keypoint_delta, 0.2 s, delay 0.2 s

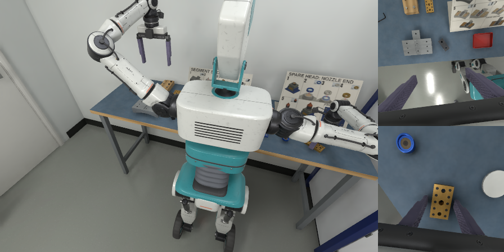R 718 759 695, 0 100 0, 81 0 58, 68. L -169 367 909, 0 100 0, 97 0 -26, 128. Base. Camera 779, 0 67 75, 100 0 0

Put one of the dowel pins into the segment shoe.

R500504500500500500500500500 L500500500 B500500500
